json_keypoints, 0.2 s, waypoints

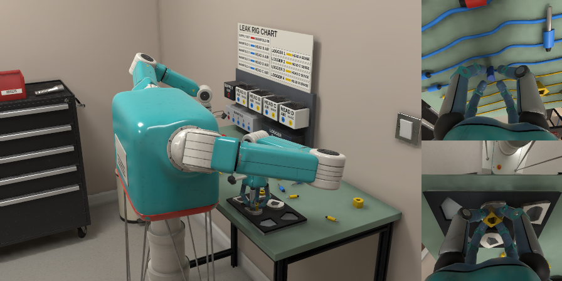R 274 -105 40, -1 0 -100, 62 78 -1, 18, tips 0 -16 122, 17 0 123, 0 16 123, -16 0 123. L 334 539 36, 0 0 -100, 58 -81 0, 30, tips 0 22 123, 22 0 123, 0 -21 123, -21 0 123. Base. Camera -304 -1295 752, 32 88 -35, 94 -35 -2
{"right": {"points": [275.2, -104.7, 160.0, 262.0, -120.0, 40.2, 285.6, -90.1, 39.8], "thumb": [0.0, -15.6, 122.2], "index": [16.7, 0.0, 122.8], "middle": [0.0, 15.9, 122.9], "ring": [-16.4, 0.0, 122.5]}, "left": {"points": [334.0, 539.2, 156.4, 348.6, 518.6, 36.5, 319.6, 559.3, 36.4], "thumb": [0.0, 21.9, 123.3], "index": [21.6, 0.0, 123.4], "middle": [0.0, -21.4, 123.3], "ring": [-21.5, 0.0, 123.2]}, "base": [0.0, 0.0, 0.000]}

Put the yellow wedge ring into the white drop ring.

{"right": {"points": [275.6, -105.6, 157.3, 262.2, -121.2, 37.5, 286.2, -90.8, 37.1], "thumb": [0.0, -17.1, 122.2], "index": [18.3, 0.0, 122.9], "middle": [0.0, 17.4, 122.9], "ring": [-17.9, 0.0, 122.5]}, "left": {"points": [332.4, 536.5, 163.0, 350.0, 510.5, 43.1, 314.8, 562.1, 43.0], "thumb": [0.0, 28.3, 123.1], "index": [27.8, 0.0, 122.8], "middle": [0.0, -27.7, 122.7], "ring": [-28.0, 0.0, 122.9]}}
